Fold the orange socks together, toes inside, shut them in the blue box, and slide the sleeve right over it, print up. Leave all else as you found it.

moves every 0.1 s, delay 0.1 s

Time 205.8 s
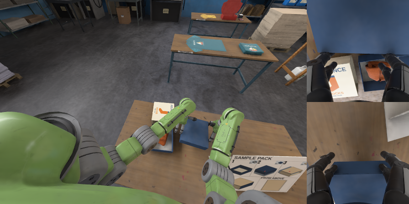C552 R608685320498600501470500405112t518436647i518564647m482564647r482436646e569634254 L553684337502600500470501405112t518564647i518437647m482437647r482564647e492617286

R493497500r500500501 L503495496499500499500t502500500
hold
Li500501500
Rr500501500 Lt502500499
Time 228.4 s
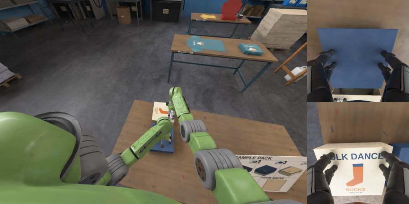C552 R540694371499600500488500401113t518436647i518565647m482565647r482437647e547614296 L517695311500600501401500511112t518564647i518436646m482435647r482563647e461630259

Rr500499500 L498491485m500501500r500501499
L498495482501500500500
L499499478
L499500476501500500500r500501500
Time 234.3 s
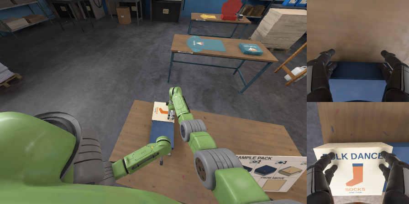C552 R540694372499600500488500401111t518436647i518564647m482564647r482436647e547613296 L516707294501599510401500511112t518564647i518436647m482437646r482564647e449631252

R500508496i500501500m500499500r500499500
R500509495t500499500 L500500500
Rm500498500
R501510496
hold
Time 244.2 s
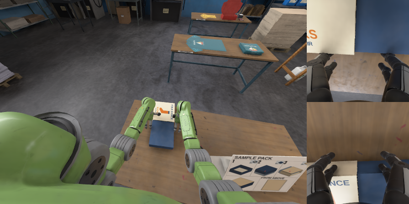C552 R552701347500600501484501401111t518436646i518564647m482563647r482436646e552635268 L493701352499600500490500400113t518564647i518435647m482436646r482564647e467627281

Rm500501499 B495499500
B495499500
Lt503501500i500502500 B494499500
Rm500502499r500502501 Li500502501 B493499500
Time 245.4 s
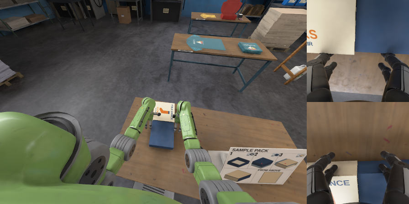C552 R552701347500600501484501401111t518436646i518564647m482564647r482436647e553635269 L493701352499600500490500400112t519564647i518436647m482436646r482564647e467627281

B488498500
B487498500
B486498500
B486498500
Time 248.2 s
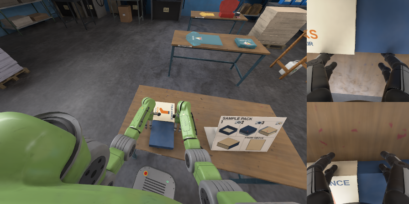C552 R552701347500600501484501401111t518436646i518564647m482564647r482436647e553635269 L494701352499600500490500400112t519564647i518436647m482436646r482564647e468627282

Lt502499499 B485498500
B485497500
Rm500501499 B485497500
B486498500
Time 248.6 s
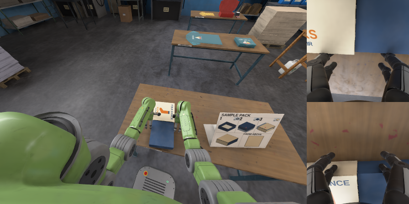C552 R552701347500600501484501401111t518436646i518564647m482564647r482436646e553635269 L493701352499600499490499400112t519564646i518436646m482436646r482564647e467627281

B486498500
B487498500
B487498500
B488498500
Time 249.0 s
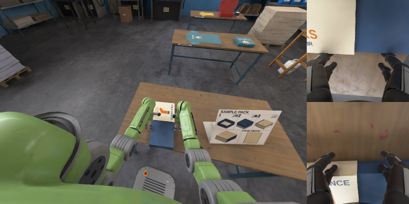C552 R552701347500600501484501401111t518436646i518564647m482564646r482436647e553635269 L493701352499600500490500400112t519564646i518436646m482436646r482564647e467627282

Li500502501 B489498500
Lt501501501 B489498500
B490498500
B490499500
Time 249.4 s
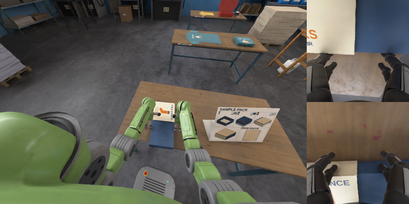C552 R552701347500600501484501401111t518436646i518564647m482564646r482436646e553635269 L493701352499600500490500400112t518564647i518436647m482436646r482564647e467627281

B491499500
B492499499
Rm500502500 Lt502500499 B493499500
B493499500
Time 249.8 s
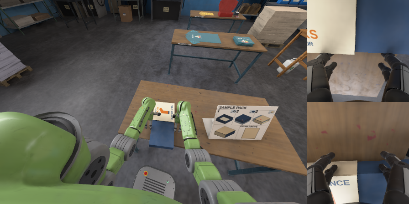C552 R552701347500600501484501401111t518436646i518564647m482564646r482436647e553635269 L494701353499600500490500400112t518564647i518436647m482436646r482564647e467627281

B493499500
B494499500
Lt502500500 B495499500
B497499500
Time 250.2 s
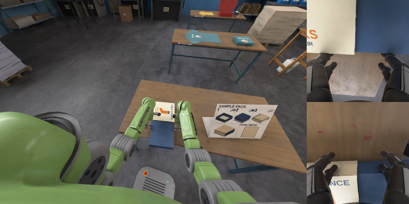C552 R552701347500600501484501401111t518436646i518564647m482564647r482436647e553635269 L493701352499600500490500400112t518564646i518436647m482436646r482564647e467627281

B497499500
Rm500501500 Li500501500
B498500500
hold
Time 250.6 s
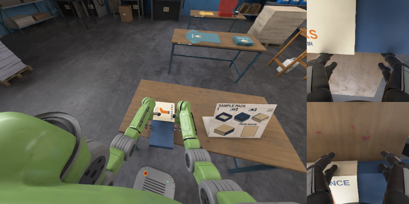C552 R552701347500600501484501401111t518436646i518564647m482564647r482436647e552635269 L493701352499600500490500400112t518564646i518436647m482436646r482564647e467627281

Rm500501499 Lt502500500
Li500502500
Rr500501501
hold
hold
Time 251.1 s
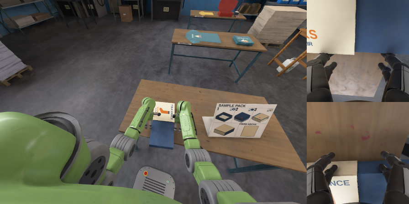C552 R552701347500600501484501401111t518436646i518564647m482564646r482436647e552635268 L493701352499600500490499400112t518564647i518436646m482436646r482564647e467627281

R498499498499499500500 L502499499
R501499496r500501500 L499499498
R503500494 L497499495501501499500
R504500492499499500500 L495499492
R503499488 L495500487t499500500
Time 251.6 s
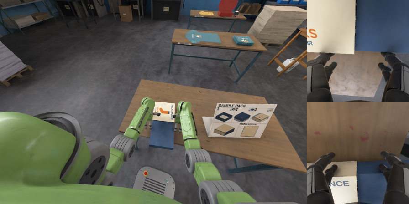C552 R553701346499600500485500401111t518436646i518564647m482564646r482437647e553635267 L493701352500600500490500401111t520564647i518437646m482436646r482564647e467627279

R500500484m500499501r500499500 L496500484i500499500
R498500481 L498500482t498500500
R497500479500499500500 L498500481500501500500t499500500
R497501479 L498500481
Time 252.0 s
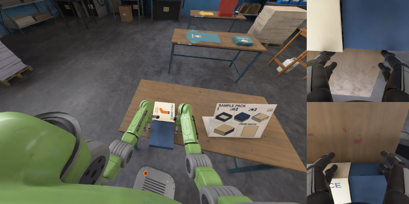C552 R553701340499600500486500401111t518436646i518564647m482564647r482436647e553637262 L491701346500600501489501401111t519564647i518437646m482436646r482564647e465628273

R496501479 L498500481
R496500480 L498500482
R497501481 L497501482
R498501482500499500500 L497501482
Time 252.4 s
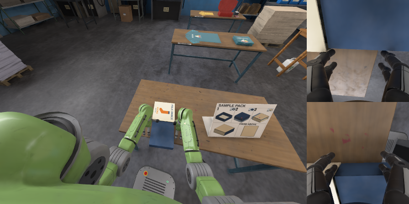C552 R552702331500600500487500401111t518436646i518564647m482564647r482436647e553640254 L490701338500600501489501401112t518564647i518436646m482436646r482564647e462628266

R498501482 L497500482500501500500
R498501482 L498500482
R497500482 L498501482
R497500484 L499500485
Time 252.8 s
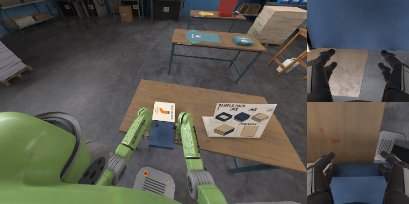C552 R551702324500600500487500401111t518436646i518564647m482564647r482436647e553642246 L489701331500600501488501401112t518564647i518436646m482436646r482564647e460628260

R496500487 L501500487
R495500490 L502500490
R495499494 L502500493
L502500497
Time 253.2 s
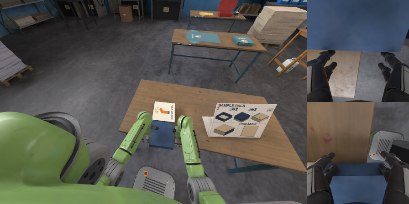C552 R549702319500600500487500401111t518436646i518564647m482564647r482436647e553643241 L489702325500600501488501401112t518564647i518436646m482436646r482564647e458627256

R499500498
hold
hold
Rr500501499
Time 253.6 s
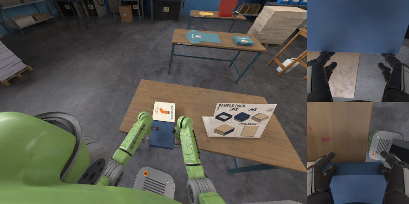C552 R548702318499600500487500401111t518436646i518564647m482564647r482435647e552643240 L490702325500600501488501401112t518564646i518436646m482436646r482564647e458627255

hold
hold
R499500499
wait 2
R499499499m500500499r500501501
R498499499 L501499498
R497499499 L503499498
R496499500m500501500 L504500499
R496499500
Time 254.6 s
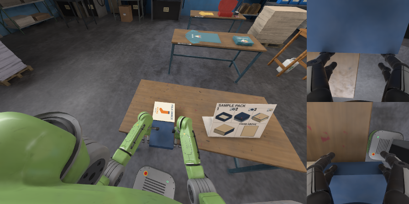C552 R548702318500600500487500401111t518436646i518564647m482563646r482436646e552643240 L490702324500600500488500401112t518564647i518436646m482436646r482564647e458627255

Rm500501500
R496499499m500501500 L504499499
Lt502500500
R495499499
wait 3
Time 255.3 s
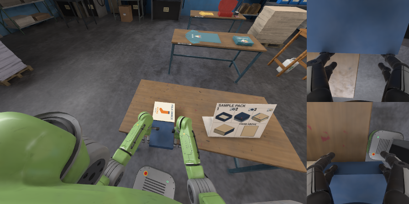C552 R548702318500600500487500401111t518436646i518564647m482564647r482436647e552643240 L490702324500600500488500401112t518564646i518436646m482436646r482564647e458627255

hold
Rr500500501 Li500499501
L505500499501500499500t502501501
R496499499501499500500 L505500498502500499500
Rr500500499
R496500499501499500500r500500499 L504500498t503500500
L504500499501500500500i500500499
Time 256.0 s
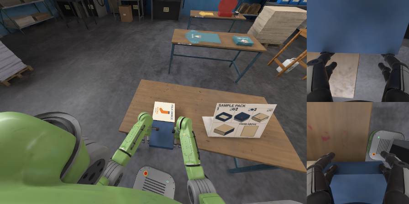C552 R548702318500600501487501401111t518436646i518564647m482564647r482436647e552643240 L490702324500600502488502401113t518564647i518436647m482436646r482564647e457627254

R495499498501500500500 L504500499502500500500t503500499
hold
hold
L505499499
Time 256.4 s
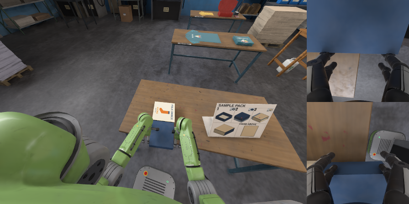C552 R548702318500600502487502401111t518436646i518564647m482564647r482436646e552643239 L490702324500600503487503401112t519564647i518436647m482436646r482564647e457627254

hold
R496500500 Lt501500500
R496500501 L505499501
R496499502 L505499502
R496499502r500499500 L505499503
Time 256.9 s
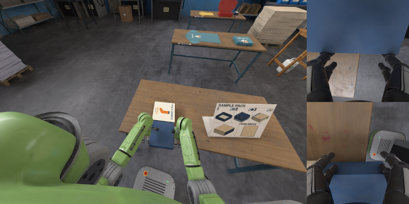C552 R548702318500600502487502401111t518436646i518564647m482565646r482437647e552643239 L490702325500600503487503401112t519565646i518437647m482436646r482564647e457627254

R497499503 L505499503
R497499503 L505499503t501499500
R496499503m500499500 L506499504t501498500
R496499503r500498500 L505499504i500498499
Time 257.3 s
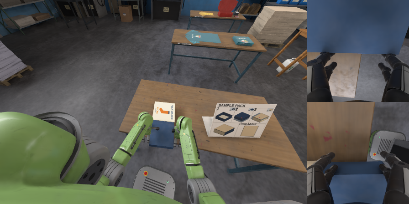C552 R548702319500600502487502401111t518436646i518564647m482565646r482437647e552643241 L490702326500600503487503401112t518565646i518437647m482436646r482564647e458627255

R496499504 L505499503i500498500
R497499504 L505499503t502498501
R496499503 L505499503i500498500
R496499502m500499501r500498499 L505499502
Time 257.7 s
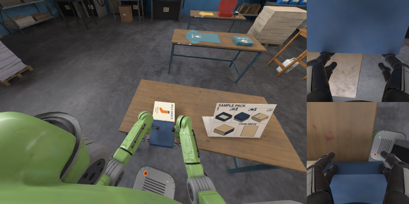C552 R548702321500600502487502401111t518436646i518564647m482565646r482437647e552643242 L491702327500600503488503401112t518565646i518437647m482436646r482564647e458627256

hold
Rm500498501r500497499 L505499501i500497499
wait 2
L505499501501500499500t501497500
R496499500502500500500 L505499500502500499500
Rm500498500r500497499
